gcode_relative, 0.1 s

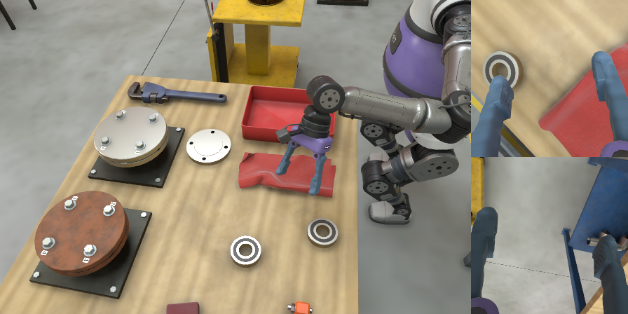R 445 6 200, 0 0 -100, 0 100 0, 100. L 455 745 99, 17 45 -87, 82 -56 -13, 84. Camera 455 1271 809, 17 -62 -77, -98 -20 -6

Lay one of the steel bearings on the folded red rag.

T2 G91 G1 X-16.7 Y15.3 Z-0.4 A-0.4 B-1.8 C0.6 S92.3
